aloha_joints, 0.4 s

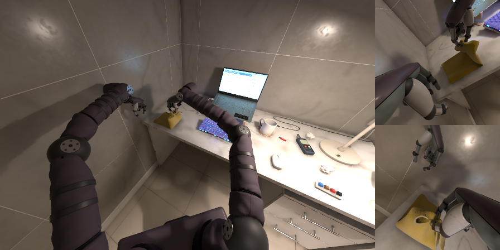R joints 28 71 83 70 -82 58 -9, 801 -112 122, 14 5 -99, 68 72 13, 0, tips 14 36 139, 15 55 140, 7 38 65, -9 37 57, -23 35 52. L joints 8 56 43 52 -44 55 -16, 804 110 143, 0 0 -100, -76 64 0, 18, tips 15 -18 140, 15 -66 141, 6 -35 80, -9 -32 70, -23 -32 62. Torso joints 367. Camera 55 -22 668, 72 -19 -67, -26 -97 0
[0.132, 0.980, 0.759, 0.912, -0.760, 0.958, -0.285, 0.16, 0.015, -0.018, 0.140, 0.015, -0.066, 0.141, 0.006, -0.035, 0.080, -0.009, -0.032, 0.070, -0.023, -0.032, 0.062, 0.494, 1.235, 1.443, 1.230, -1.437, 1.012, -0.154, 0.00, 0.014, 0.036, 0.139, 0.015, 0.055, 0.140, 0.007, 0.038, 0.065, -0.009, 0.037, 0.057, -0.023, 0.035, 0.052, 0.367]

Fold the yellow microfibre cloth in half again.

[0.132, 0.980, 0.760, 0.912, -0.760, 0.959, -0.285, 0.16, 0.015, -0.017, 0.140, 0.015, -0.067, 0.140, 0.006, -0.035, 0.080, -0.009, -0.032, 0.069, -0.023, -0.032, 0.062, 0.254, 1.359, 1.368, 0.912, -1.489, 0.917, -0.242, 0.00, 0.016, 0.047, 0.136, 0.016, 0.045, 0.136, 0.007, 0.038, 0.065, -0.009, 0.036, 0.058, -0.023, 0.035, 0.053, 0.367]
